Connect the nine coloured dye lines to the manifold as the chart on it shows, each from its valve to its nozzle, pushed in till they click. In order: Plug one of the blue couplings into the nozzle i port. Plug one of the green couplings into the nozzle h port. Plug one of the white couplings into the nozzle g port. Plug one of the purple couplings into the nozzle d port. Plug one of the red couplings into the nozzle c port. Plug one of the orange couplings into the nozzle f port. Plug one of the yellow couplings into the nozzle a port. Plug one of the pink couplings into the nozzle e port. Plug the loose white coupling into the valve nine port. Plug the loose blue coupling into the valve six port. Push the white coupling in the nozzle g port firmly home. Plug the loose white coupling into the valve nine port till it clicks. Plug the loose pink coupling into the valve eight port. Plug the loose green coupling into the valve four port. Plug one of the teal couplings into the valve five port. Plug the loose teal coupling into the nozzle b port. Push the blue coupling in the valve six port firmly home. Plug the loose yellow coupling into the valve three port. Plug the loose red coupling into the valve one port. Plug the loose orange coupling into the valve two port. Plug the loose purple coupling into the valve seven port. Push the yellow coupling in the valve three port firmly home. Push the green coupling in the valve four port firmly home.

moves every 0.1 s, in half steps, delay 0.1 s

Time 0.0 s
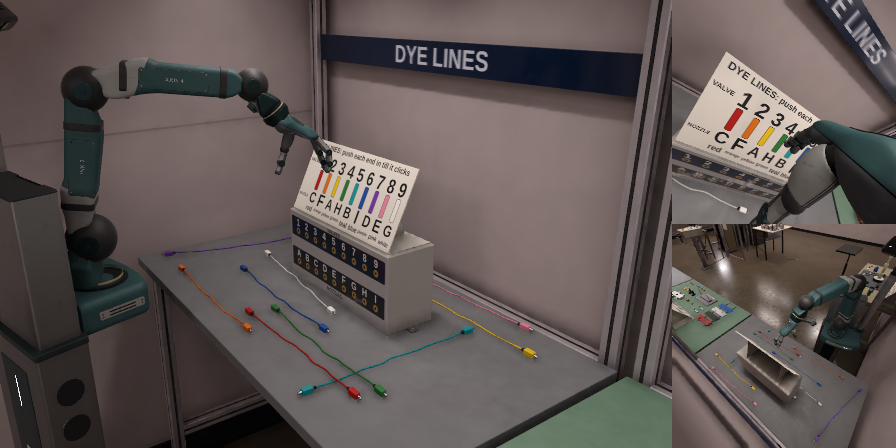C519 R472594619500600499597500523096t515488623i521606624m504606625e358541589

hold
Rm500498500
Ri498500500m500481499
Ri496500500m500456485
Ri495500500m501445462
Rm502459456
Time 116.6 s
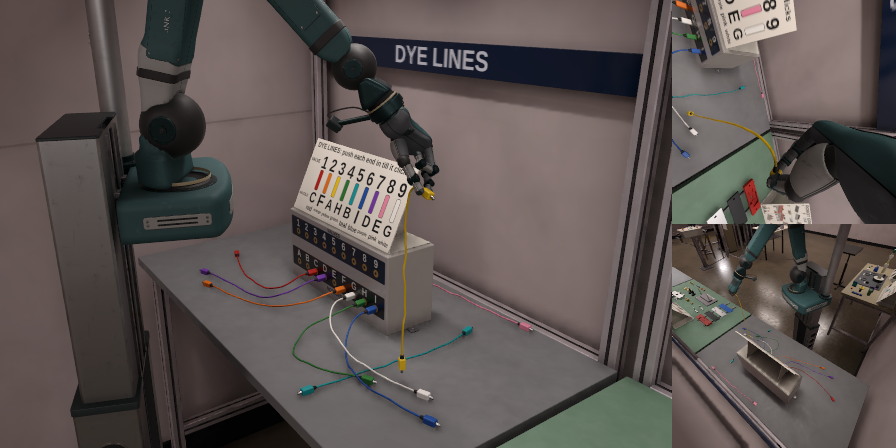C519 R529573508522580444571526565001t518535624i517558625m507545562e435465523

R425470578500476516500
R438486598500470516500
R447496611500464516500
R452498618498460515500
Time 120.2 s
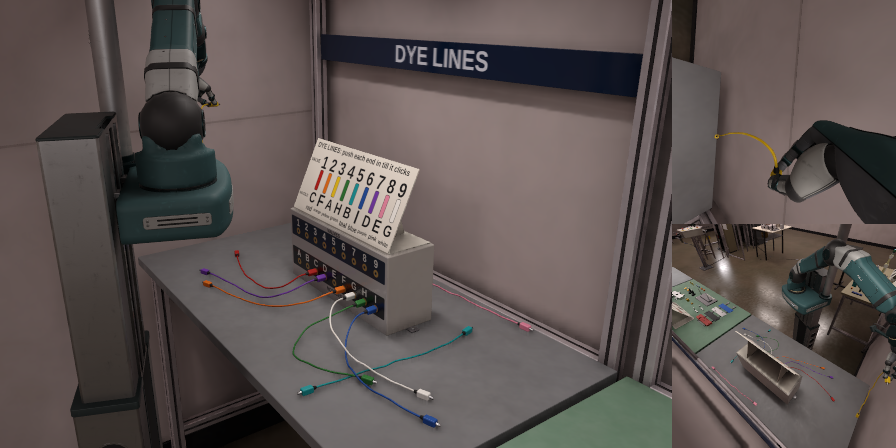C519 R399567711551576541417530547001t516535624i516558625m507545562e411497591

R494562506513496501500
R523568462512500500500
R541574436512504500500
R547580426509504501500
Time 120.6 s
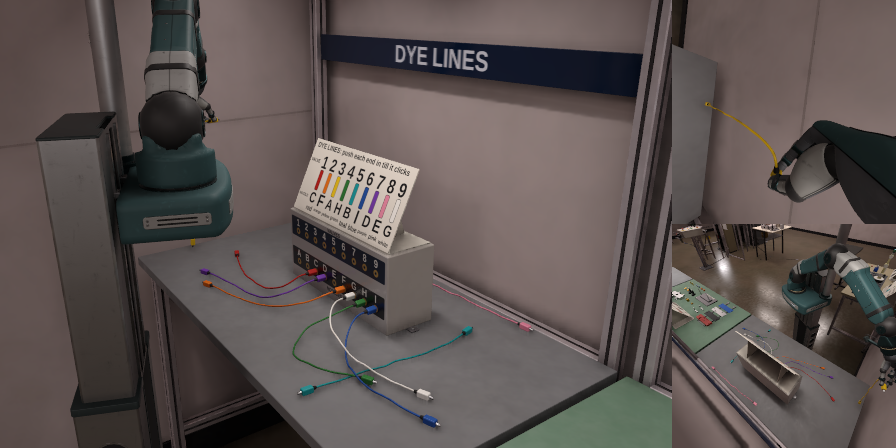C519 R400581710550572548417526549001t516535624i516558625m507545562e410500593

R551584423507506500500
R553586424507506500500
R553586424505506499500
R553586424503508499500
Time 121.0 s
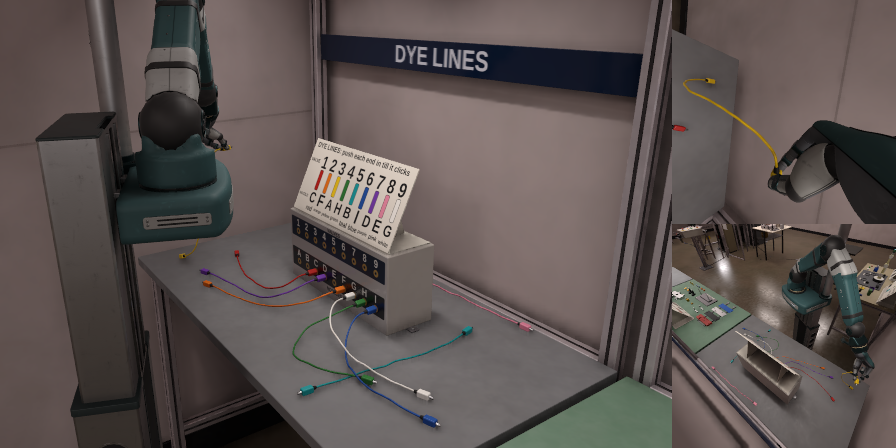C519 R411599693552569550419522554001t516535624i516558625m507545562e414494589

R554584425503508499500
R553584427503508499500
R556584426501510498500
R556584426501510498500
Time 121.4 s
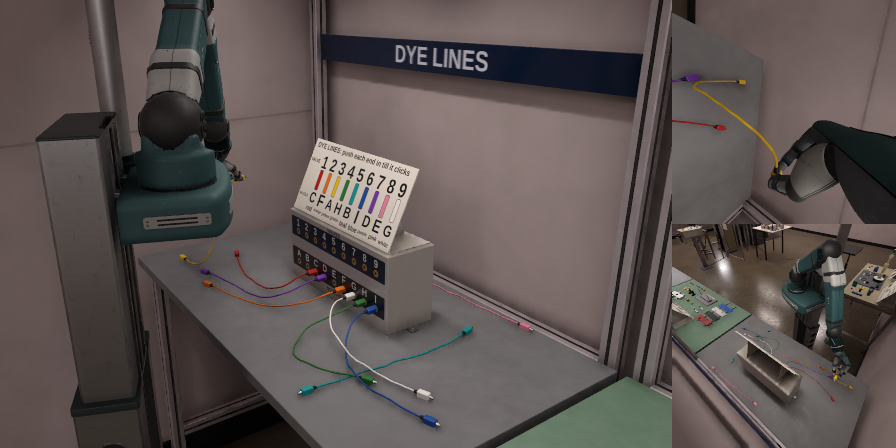C519 R422618677555567549422521559001t515535624i516558625m507545562e418497591

R556582426501510498500
R554582425501510498500
R553584427501512498500
R555584428501512498500
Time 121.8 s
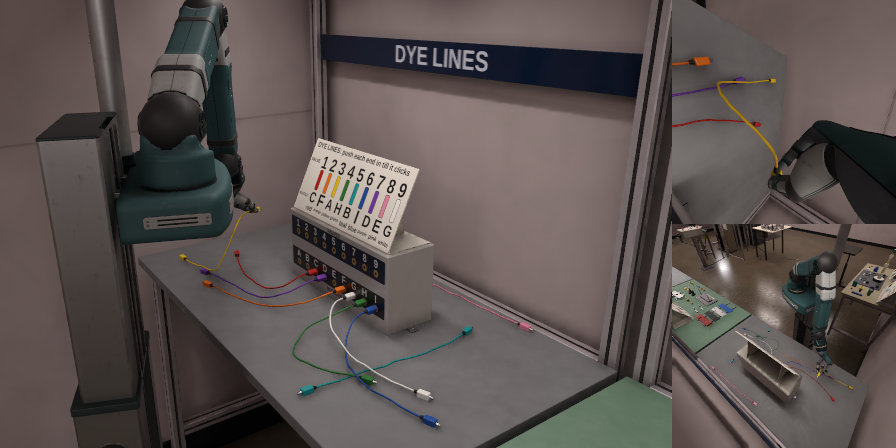C519 R434636660559567545427521565001t515535624i516558625m507545562e424505597

R556584431500514500500
R557586436500514500500
R557584452501514498500
R552576475501512498500
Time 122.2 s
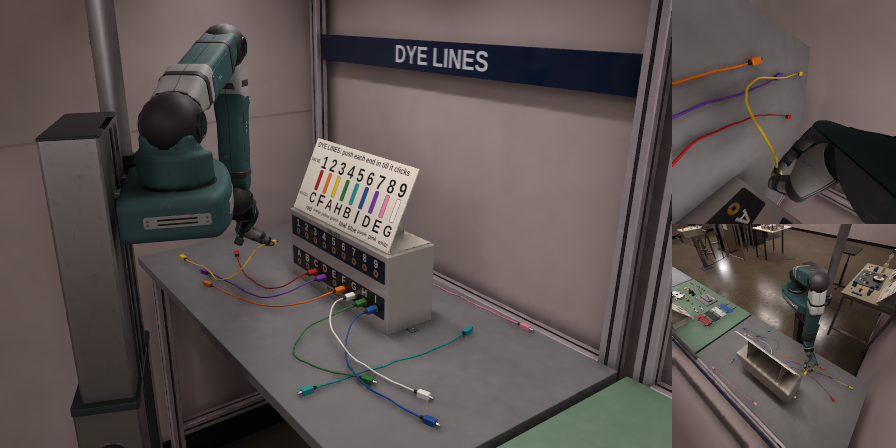C519 R446655646564566539434521572001t515535624i516558625m507545562e432521604

R535548488498508499500
R514516497
R503500499500502500500t502529487i505472486
hold
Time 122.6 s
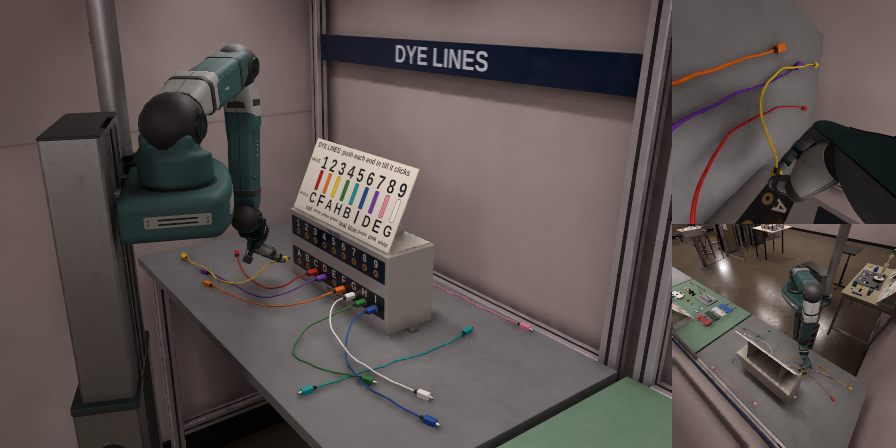C519 R452664644566566536438521575001t515535624i516558625m507545562e438532606

R500500500
R507512504
R516524508500504500500t508528487i504472486
R516522508
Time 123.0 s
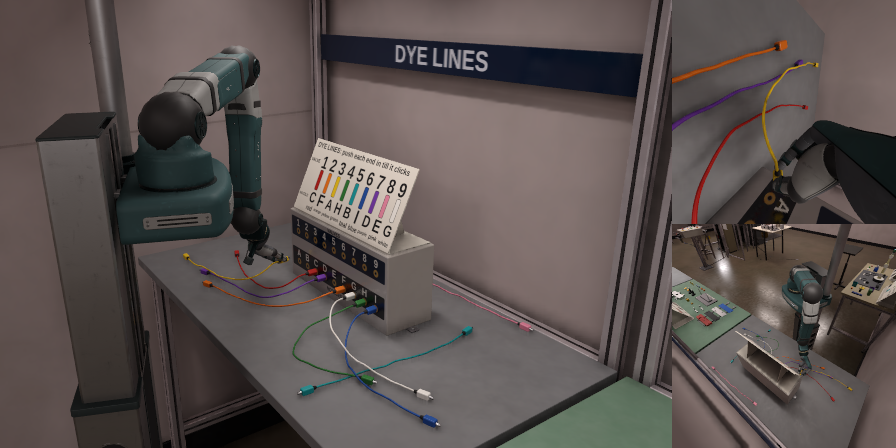C519 R453666644566566535438521576000t509537623i518557625m507545562e438533606

Rt512528488
hold
hold
hold
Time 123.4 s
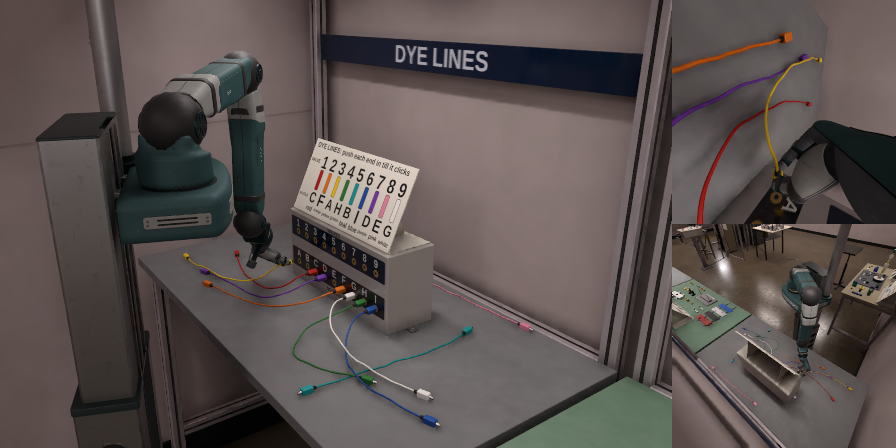C519 R455668645566566534439521576000t510536624i516557625m507545562e439535606

hold
R500500500502502501500
R501500498511506504500t510529487i505474487
R501502498518510509500
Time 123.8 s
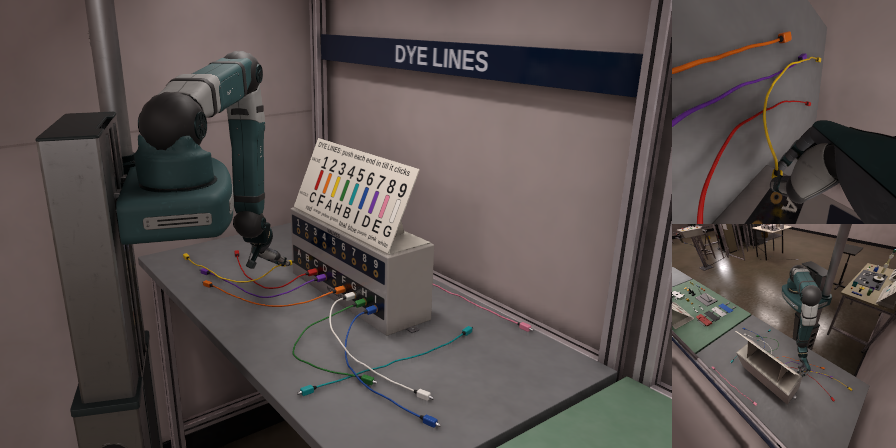C519 R455668645566566535440519578001t512535624i516557625m507545562e439536606

R501502498522512511500
R501502498523514512500
R502502497523512512500
R502500497522510511500
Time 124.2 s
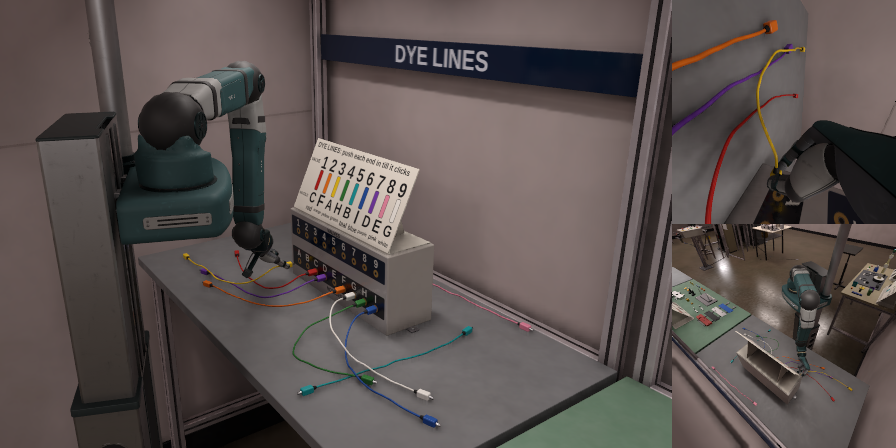C519 R455668645564566539447501585001t517535624i516557625m507545562e440541607

R501500498515506507500
hold
hold
R500500500500500500500
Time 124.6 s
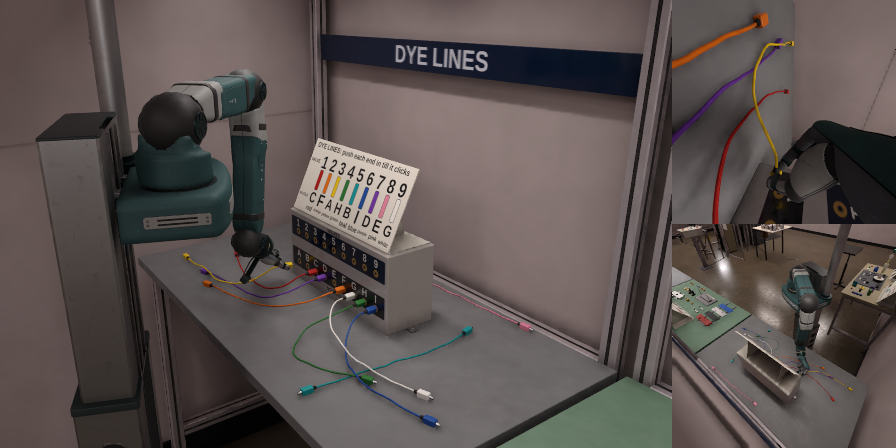C519 R455668645563565542450492587001t517535625i516557625m507545562e441545607

hold
Rt503530486
hold
hold
R500498500489494491500
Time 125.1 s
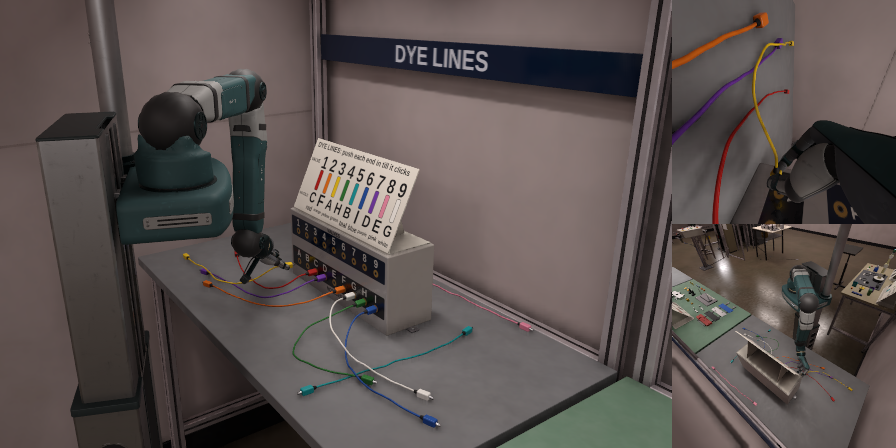C519 R455668645563565542451492587001t517535624i516557625m507545562e441545607

R500496500477486484500
R500496500474484482500
R500498500475482483500
R502498501475482483500
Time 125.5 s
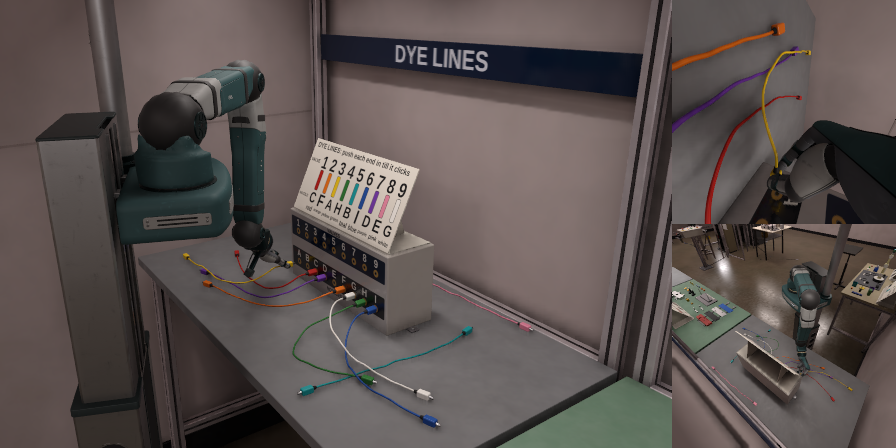C519 R456668645567564539442511581001t517535624i516557625m507545562e440540607

R502496501477482484500
R500498500485490491500
R500498500
hold
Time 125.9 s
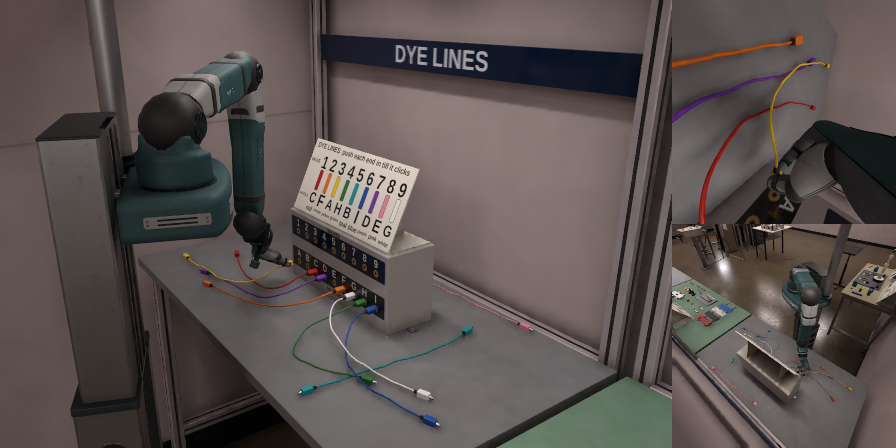C519 R456667645569562537436527572001t517535624i516557625m507545562e440536606

R500500500500500500500
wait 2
R507500504494498499500t502530486i505473487
R514502511489496496500
R514502511492498498500
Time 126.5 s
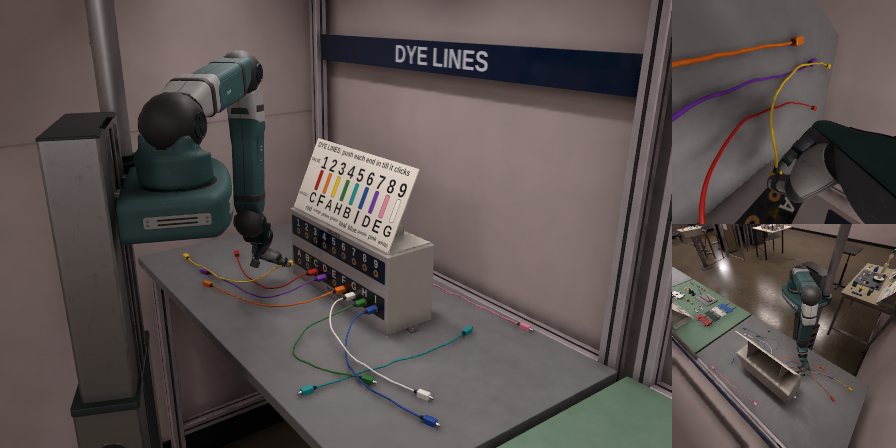C519 R456667645569563536436529571001t517535624i516557625m507545562e440535606

R509498508
R509498508500502500500
R509498508
R511498509500502500500
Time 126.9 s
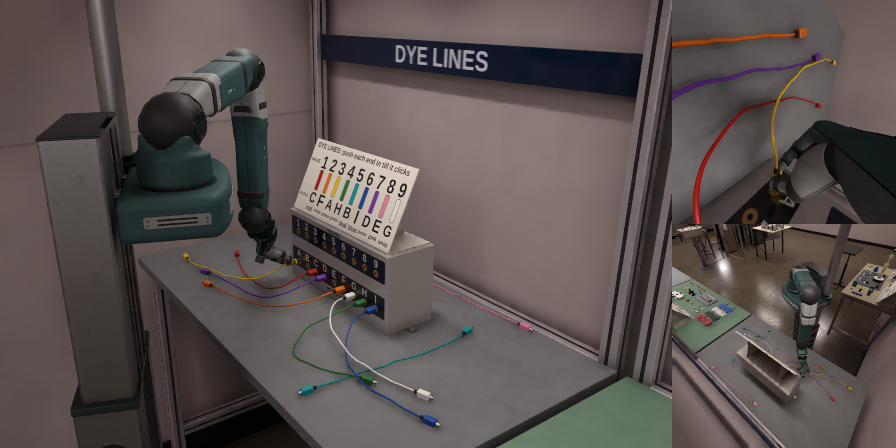C519 R459668647569563534436532570001t514536624i517558625m507545562e441534606

R512500512
hold
hold
Rt505531485i505470484
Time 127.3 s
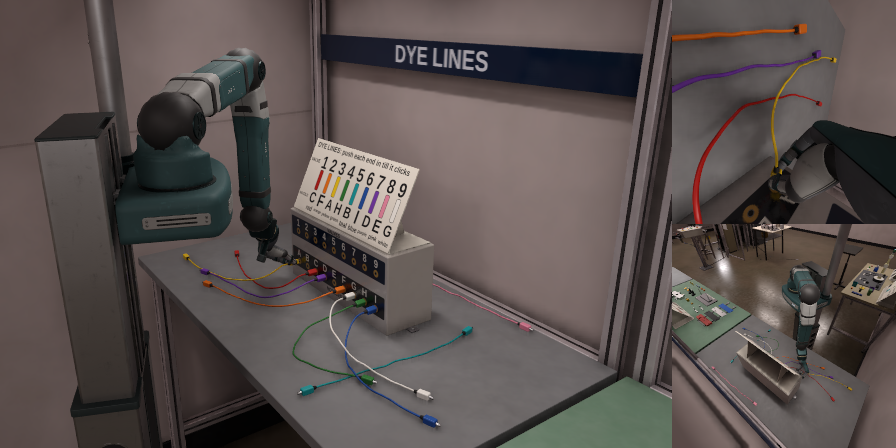C519 R460667648570564533437533570001t515536624i517558625m507545562e442534606

Rt505533483i506468482
R507500511t505534483i506467482
R512500514502502501500
R515498514
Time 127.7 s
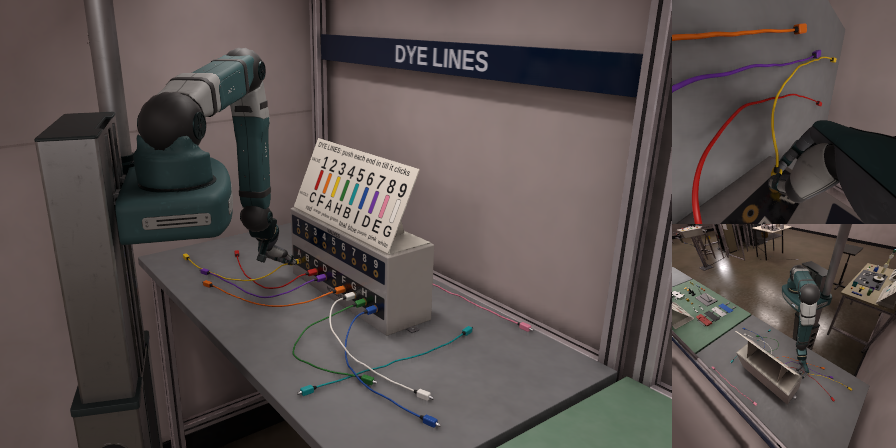C519 R460668648570564533437533570000t516536624i516558625m507545562e442534606

R517498515
R517500515
R515502514501502498500
hold
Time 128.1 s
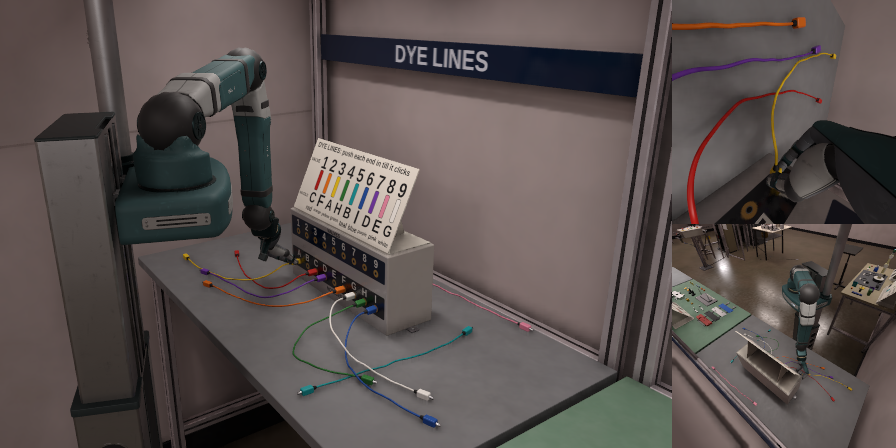C519 R461667649570564533437533571000t519536624i516558625m507545562e442534605

hold
hold
R508500507503500499500t500518494i503482493
R505500503t499500500i500499500
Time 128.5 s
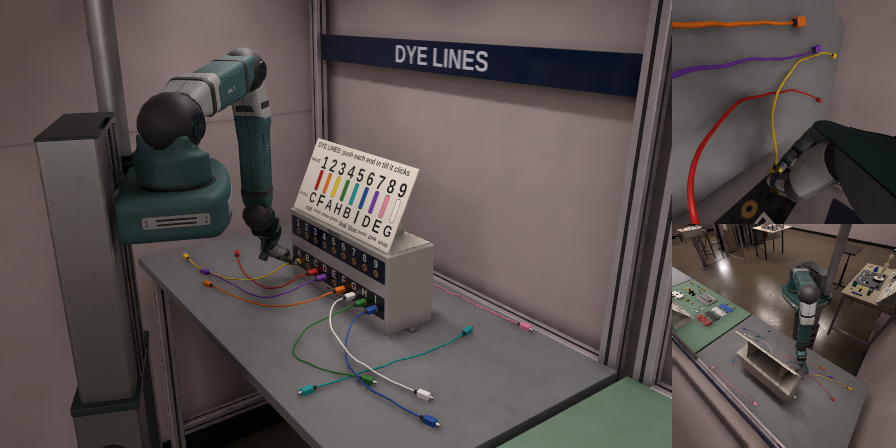C519 R461667649570564532437533571000t520536624i516558625m507545562e442534605

R503502502t500498500i500502500
R501500498t500496500i500504500
R499500497500500500500t499494500i500505500m500500502
R496500495t497495500i499504499m500499507
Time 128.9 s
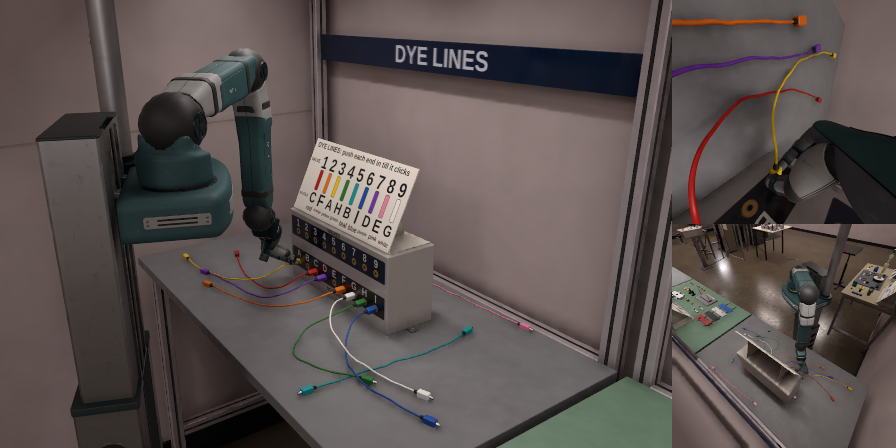C519 R462667649570563533437532571004t520534624i516561626m507545562e442534605

R482494487500496500500t497497500m500499505
R467484480500494500500t497499500i499500500m500499507
R463458480500492500500i500499500m500500505
R464432483500492500500t499496500i500503500m500500505
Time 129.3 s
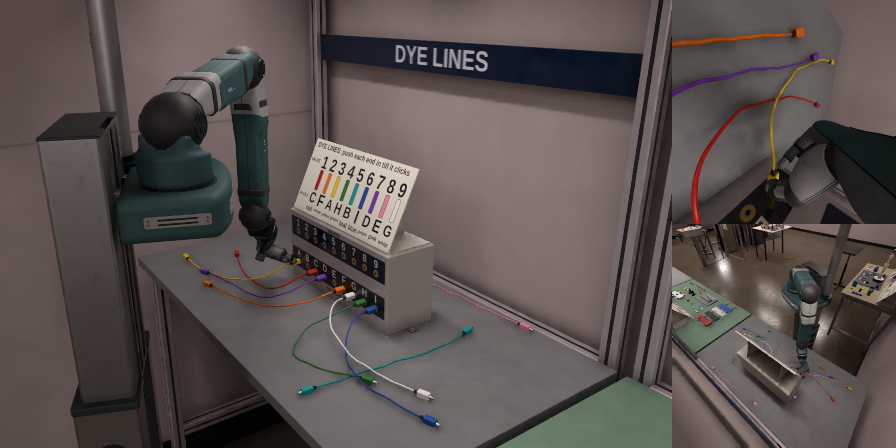C519 R458666646569563535436532569010t517529624i515565625m507544568e440532605

R479412492
R497404501t499497500m499500502
R506414506
R506434506
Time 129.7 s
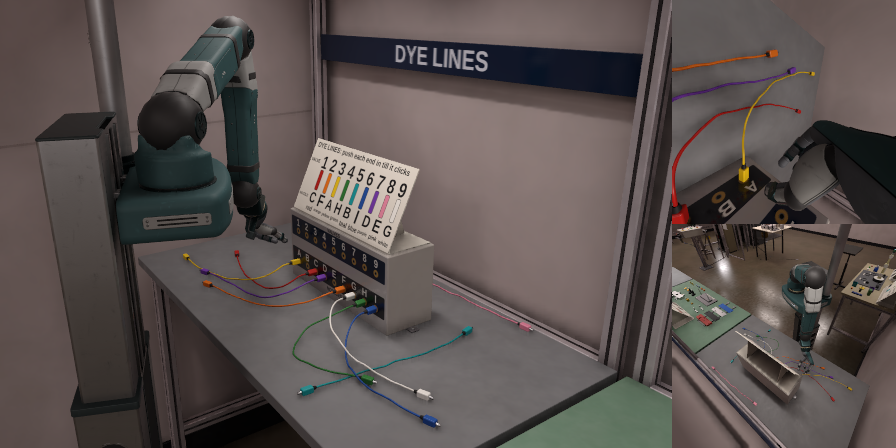C519 R453648645568563537433532567015t515526624i515568625m507544573e436514601

R505466503
R504490500
hold
hold
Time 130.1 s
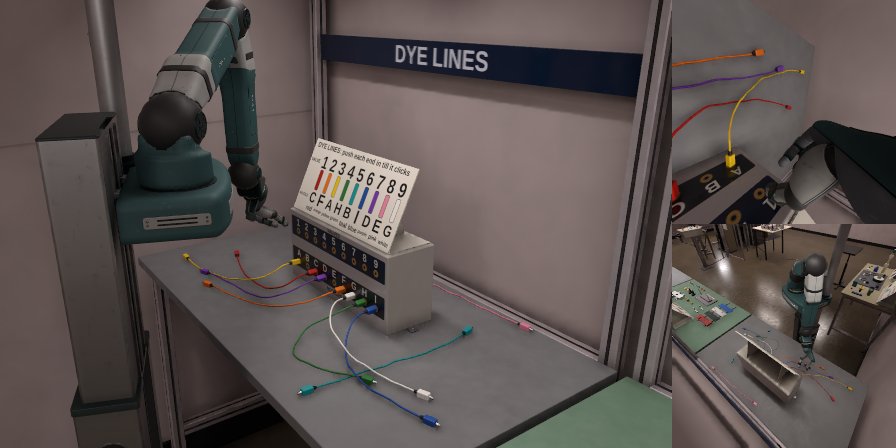C519 R453639645568563537433532567015t515526624i515568625m506544574e436506596

hold
hold
R500510500e500510500
R500524500e500524500
R500532500500500500500e500532500
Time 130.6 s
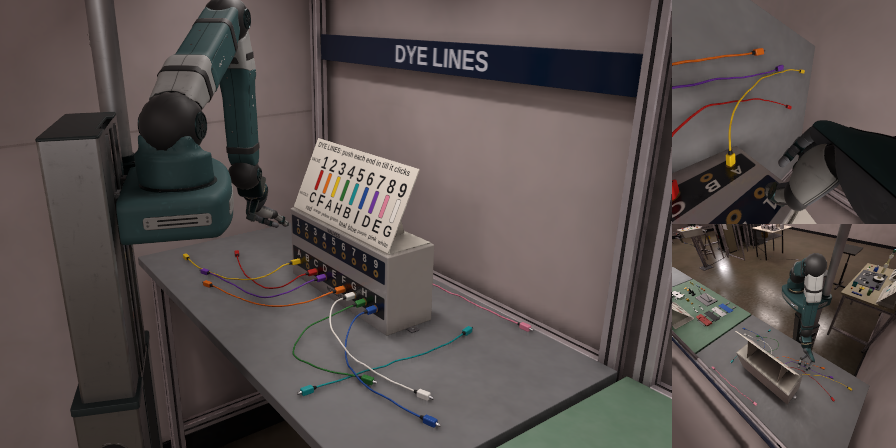C519 R454640645568563537433532567015t515526624i515568625m506544574e436507597

R500526500e500526500
R500512500e501514498
hold
hold
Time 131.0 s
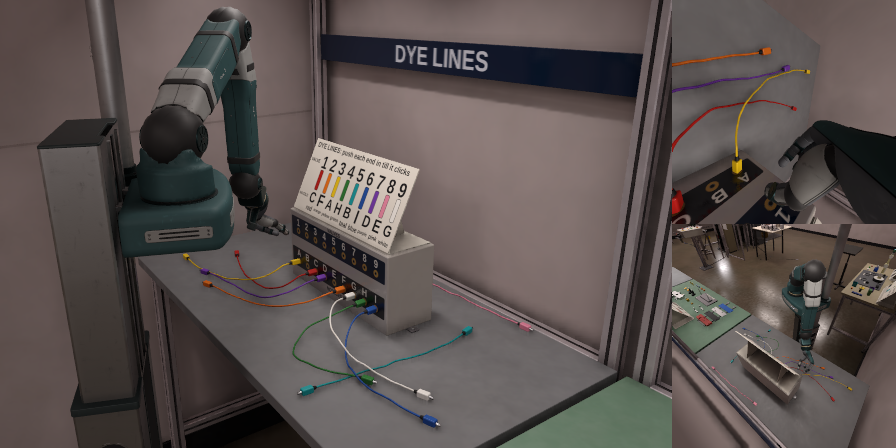C519 R454645646568563537433532567015t515526624i515568625m506544574e436512596

hold
hold
R482492487500496500500
R468482471500494500500
R483472450497500501500
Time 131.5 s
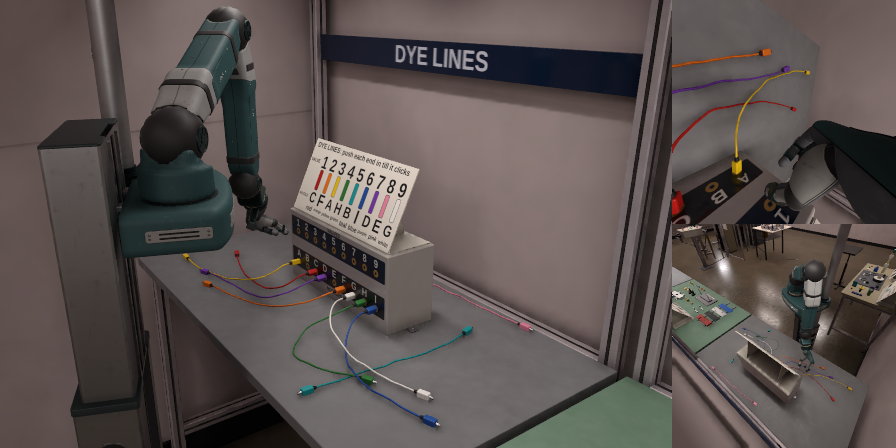C519 R452644645568563538433532566015t515526624i515568625m506544574e435511596

R513464436493508503500
R549468427488518504500
R575478422485526505500
R586484416486532508500
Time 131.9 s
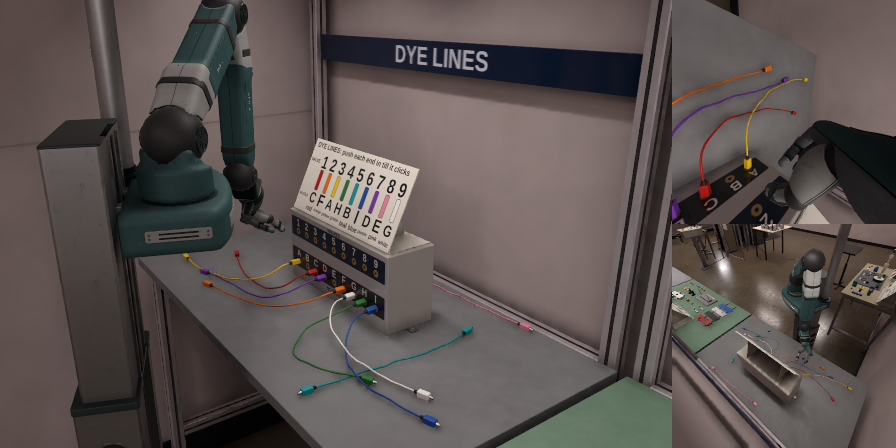C519 R454638631568566531435534568015t515526624i515568625m506544574e436503589

R585484413486534508500
R584482411484536511500
R584480411483538513500
R583478408483540513500
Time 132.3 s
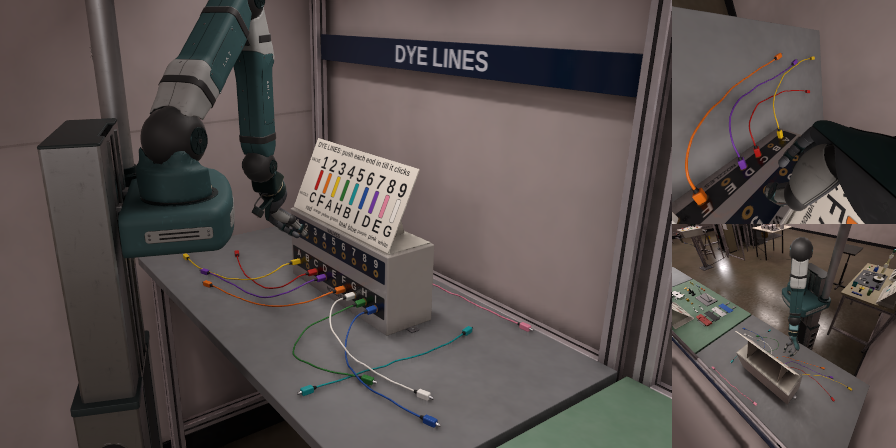C519 R471634612568573507451538578015t515526624i515568625m506544574e447495579

R583478405484542516500
R581480404485544514500
R582480402487544513500
R586482404491544511500
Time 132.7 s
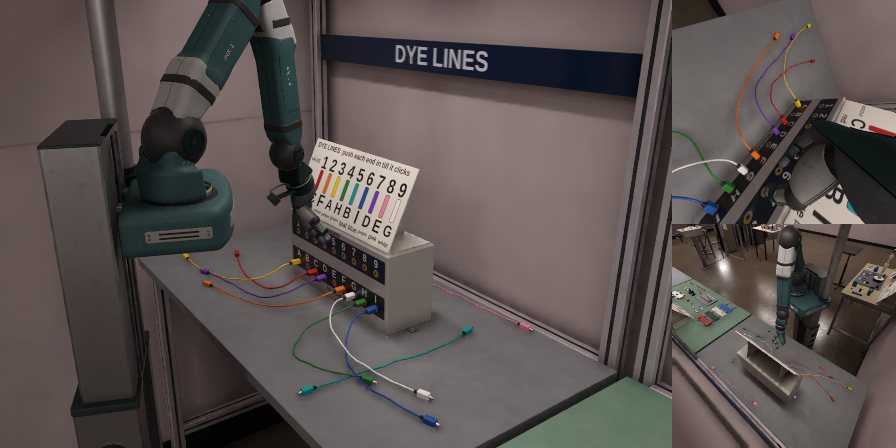C519 R487630592557579478472543586015t515526624i515568625m506544574e455488565

R588484404495546509500
R593488407500544504500
R598494412503544499500
R605500418507540492500
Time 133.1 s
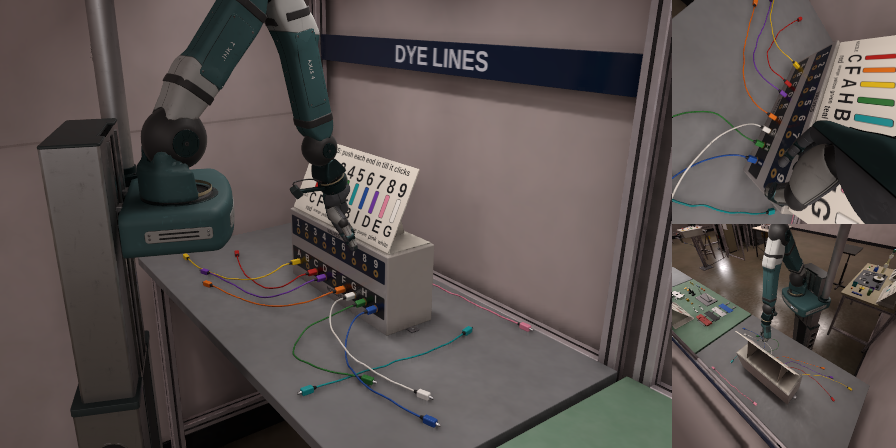C519 R504627572541582460498545589015t515526624i515568625m506544574e462486552

R609506428508538486500
R612512441510532483500
R617520456511526478500
R619530473513522475500
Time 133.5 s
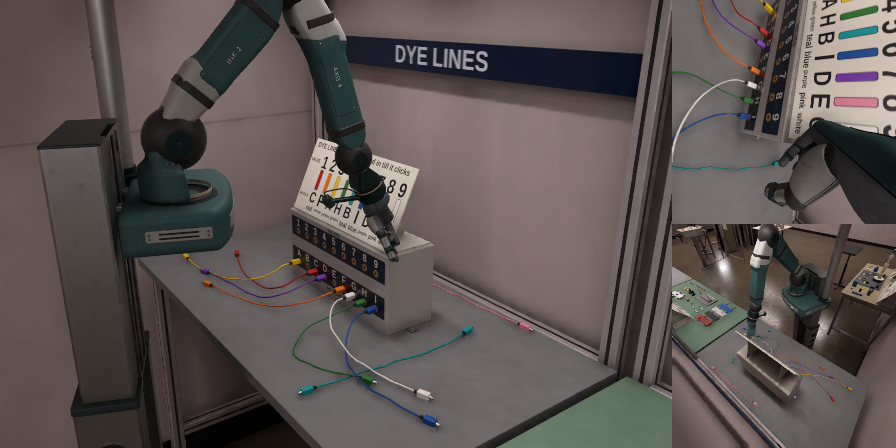C519 R526628558535582454526538589015t515526624i515568625m506544574e473490544

R616538490512516472500
R611544506513510471500
R607548520513508471500
R605550531513506475500
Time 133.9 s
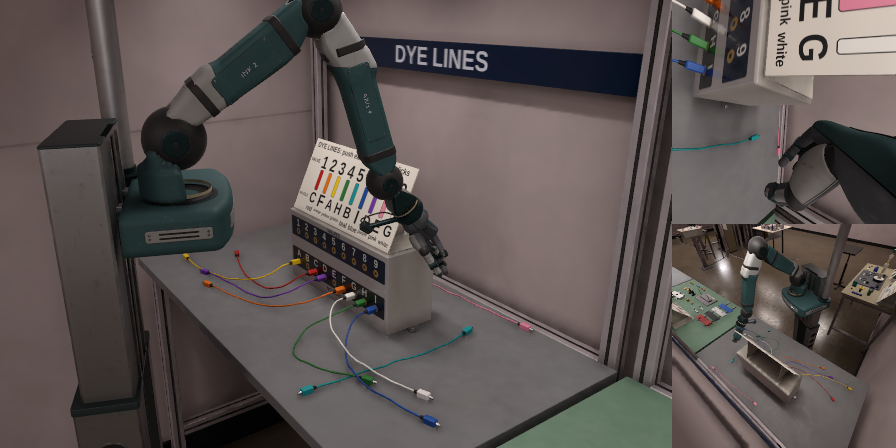C519 R551635556544579457544523587015t515526624i515568625m506544574e486504543

R601552538511504478500
R600554544510502483500
R598554547508500486500
R597554549505500491500
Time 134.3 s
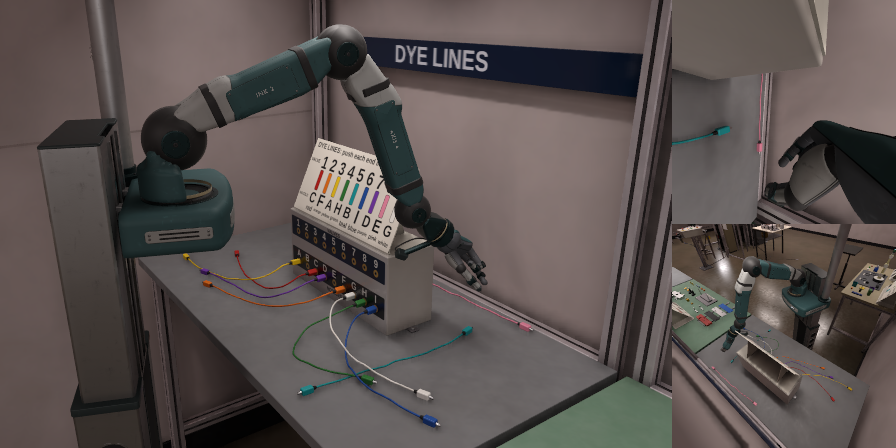C519 R574646563554575462549509587015t515526624i515568625m506544574e497523546

R593554547503500495500
R584556543502498497500
R572558539502498497500
R550560530
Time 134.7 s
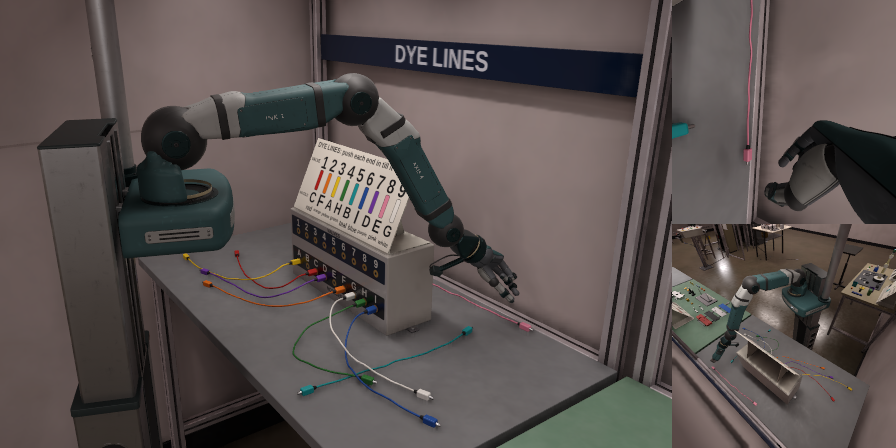C519 R595658572557574464549505587015t515526624i515568625m506544574e502546549

R525560520
R509538512
hold
R498502503
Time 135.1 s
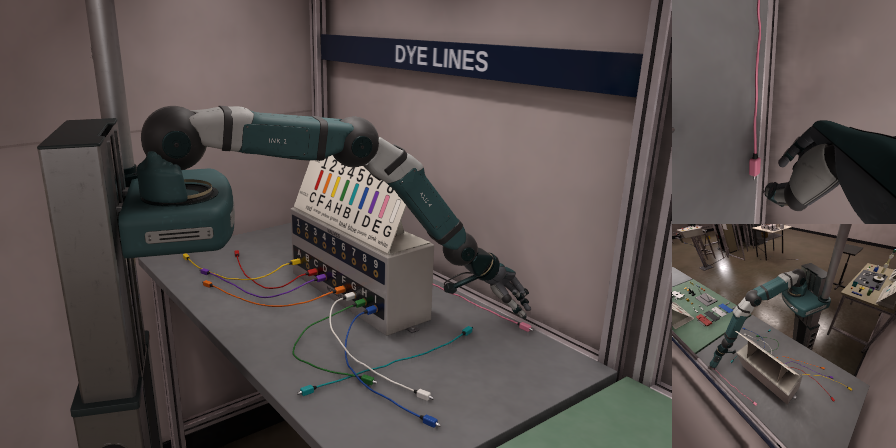C519 R602670576557574464549504587015t515526624i515568625m506544574e502564550

hold
hold
hold
R500518504502500497500
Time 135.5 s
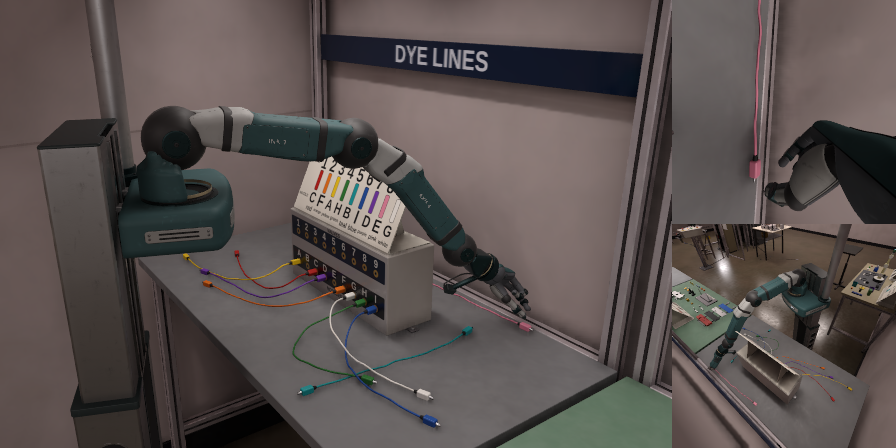C519 R602670577558573465549503587015t515526624i515568625m506544574e502564550

R497536510504500493500
R496540507504500493500
R498534503t500505500i500496500
R499524502
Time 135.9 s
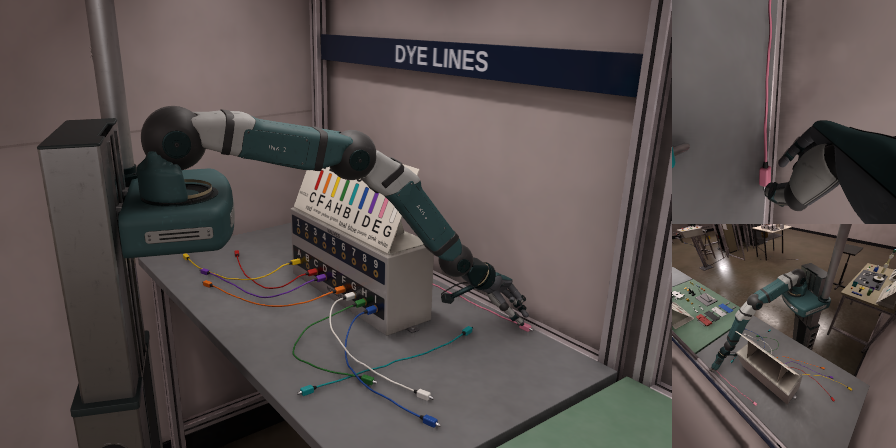C519 R601676578560572466549500587015t515526624i515568625m506544574e501571550

R499516502t500505500i500496500
Rt500504500i500496500
R499502502t500504500i500496500
Ri500496500
